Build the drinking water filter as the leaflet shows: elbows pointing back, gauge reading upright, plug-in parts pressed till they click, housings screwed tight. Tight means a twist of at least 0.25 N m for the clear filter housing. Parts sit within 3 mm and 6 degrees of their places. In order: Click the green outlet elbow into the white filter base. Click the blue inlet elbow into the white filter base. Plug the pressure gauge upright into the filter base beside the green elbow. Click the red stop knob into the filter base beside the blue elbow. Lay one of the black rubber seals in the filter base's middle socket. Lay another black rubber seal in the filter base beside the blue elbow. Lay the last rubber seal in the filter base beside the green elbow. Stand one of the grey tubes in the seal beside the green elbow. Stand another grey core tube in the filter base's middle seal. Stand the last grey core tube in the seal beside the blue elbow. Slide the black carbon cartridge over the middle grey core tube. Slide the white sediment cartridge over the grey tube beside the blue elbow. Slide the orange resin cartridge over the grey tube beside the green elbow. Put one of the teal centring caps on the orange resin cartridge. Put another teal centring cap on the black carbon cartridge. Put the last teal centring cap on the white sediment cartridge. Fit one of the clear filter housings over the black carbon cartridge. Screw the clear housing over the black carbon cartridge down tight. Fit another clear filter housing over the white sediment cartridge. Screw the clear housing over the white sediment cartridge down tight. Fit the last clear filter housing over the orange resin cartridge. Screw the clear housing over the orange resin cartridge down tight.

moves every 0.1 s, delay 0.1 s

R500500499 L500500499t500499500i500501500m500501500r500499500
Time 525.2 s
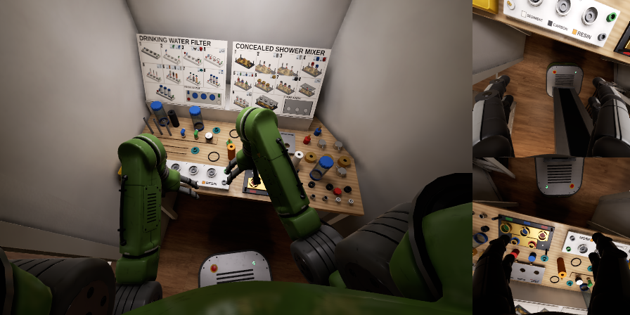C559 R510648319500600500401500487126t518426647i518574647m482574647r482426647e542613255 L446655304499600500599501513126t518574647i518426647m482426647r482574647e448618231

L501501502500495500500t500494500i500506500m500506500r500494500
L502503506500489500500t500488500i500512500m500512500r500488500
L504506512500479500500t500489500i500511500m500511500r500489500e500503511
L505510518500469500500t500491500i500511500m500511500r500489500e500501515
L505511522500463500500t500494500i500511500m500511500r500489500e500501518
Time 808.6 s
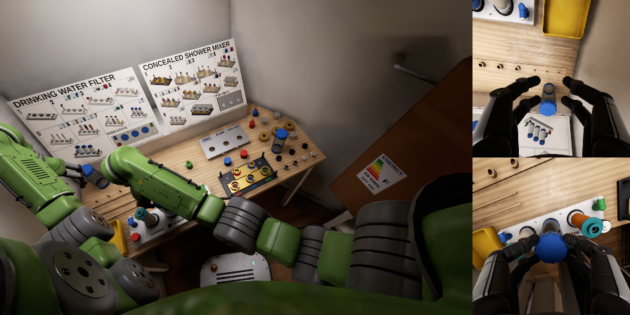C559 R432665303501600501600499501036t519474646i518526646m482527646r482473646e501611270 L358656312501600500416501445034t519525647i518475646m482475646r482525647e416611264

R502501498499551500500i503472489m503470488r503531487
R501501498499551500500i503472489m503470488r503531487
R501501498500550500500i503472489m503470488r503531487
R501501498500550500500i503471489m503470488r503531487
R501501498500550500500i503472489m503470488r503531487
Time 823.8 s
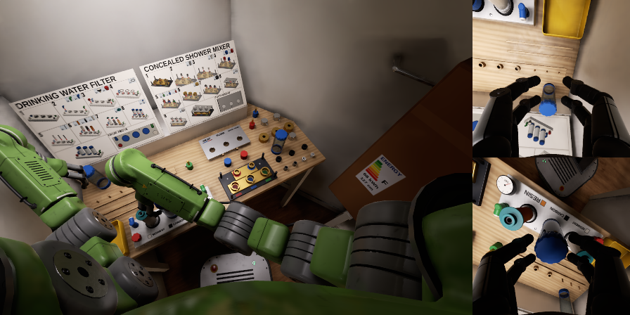C559 R433668303500600499469500405055t519465646i518535646m482535646r482465646e501621270 L358658312501600500416501445034t519525647i518475646m482475646r482525647e416613264

R501499499500447500500
R501499498500447500500
R501499498500446500500
R502499499500446500500
R502499500500447501500
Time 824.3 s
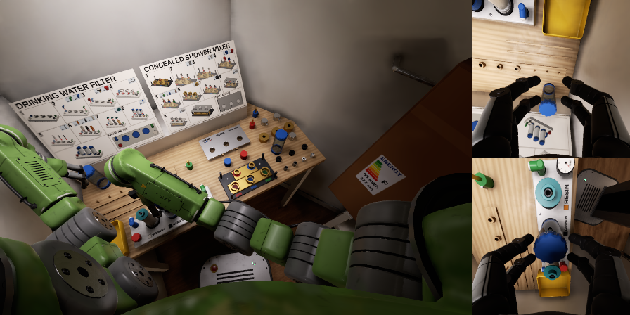C559 R432668303501600500562499422055t519465646i518535646m482535646r482465646e501618270 L358658312501600500416501445034t519525647i518475646m482475646r482525647e416613264

R502499500500447501500
R501499499500446500500
R501499499500446500500
R501500499500447500500
R501500499500447500500
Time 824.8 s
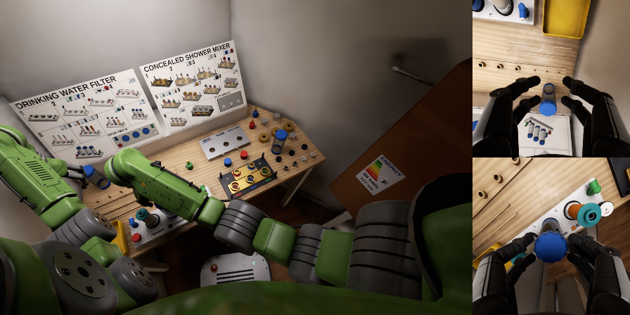C559 R432668303501600500600499508055t519465646i518535646m482535646r482465646e501615270 L358658312501600500416501445034t519525647i518475646m482475646r482525647e416613264

R501499499500446500500
R501499499500446501500
R502499499500447501500
R502499499500447500500
R502499499500452500500
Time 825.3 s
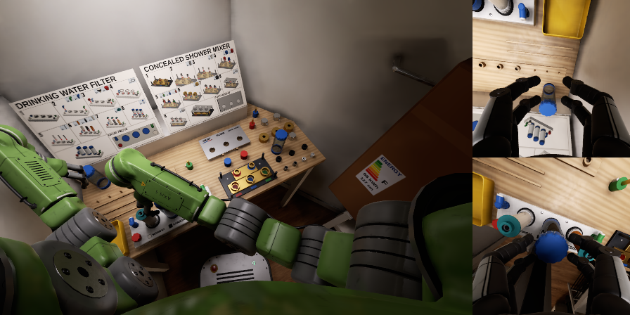C559 R432668302501600500549499587055t519465646i518535646m482535646r482465646e502611269 L358658312501600500416501445034t519525647i518475646m482475646r482525647e416613264

R501499499500462501500
R501499499500476500500
R501499499500490500500
hold
R502500499
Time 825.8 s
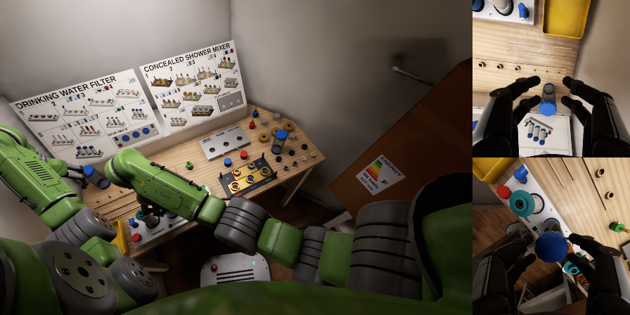C559 R432668302500600500512500599055t519465646i518535646m482535646r482465646e502610269 L358658312501600500416501445034t519525647i518475646m482475646r482525647e416613264

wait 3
Rt499505500i500495500m500495500r500505500
Rt499511500i500489500m500489500r500511500
Rt500511500i500489500m500488500r500512500
Rt500502500i500496500m500496500r500504500
Rt500509497i500485496m500486496r500513496
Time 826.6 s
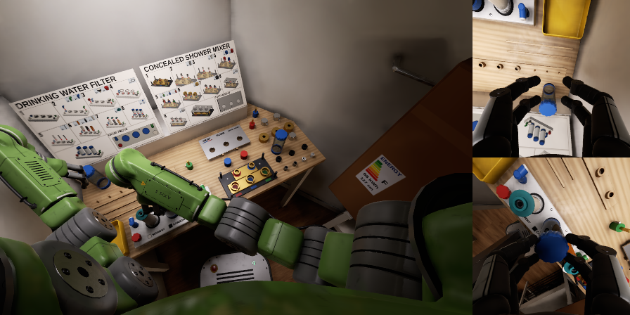C559 R432668302500600500512500599042t518472647i518530647m482528647r482473647e502610269 L358658312501600500416501445034t519525647i518475646m482475646r482525647e416614264

Rt500515495i500477493m500478492r500521493
Rt500516495i500476492m500477492r500522492
Rt500518494i500474491m500475491r500524491
R501499499500505500500t500520493i500471489m500472489r500527490
R501498499500515500500t500521492i500469488m500471488r500528489
R501498499500528500500
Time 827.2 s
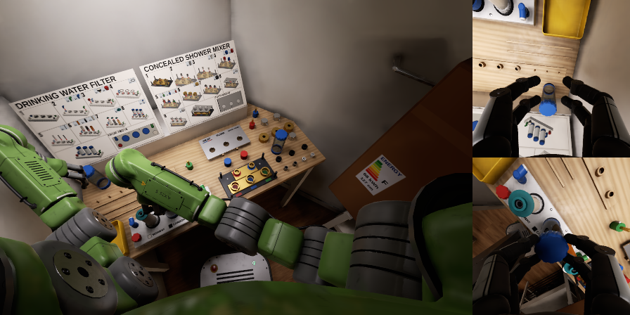C559 R432668302500600500518500598039t519473646i518528646m482526646r482474646e502610269 L358658312501600500416501445034t519525647i518475646m482475646r482525647e416613264

R501498499501540500500
R501498499501548500500
R501498499500550500500
R501499500500550500500
R501499500500551500500
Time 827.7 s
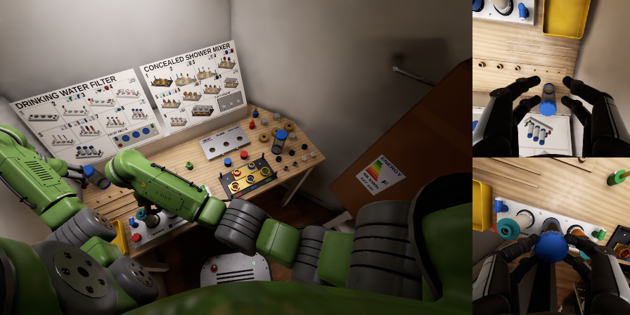C559 R432668302500600500582500557039t519473646i518528646m482526646r482474646e502614269 L358658312501600500416501445034t519525647i518475646m482475646r482525647e416613264

R502499499501551500500
R502499500500550500500
R502499500500550500500
R502499500500551500500 L502499499
R502499499500551500500
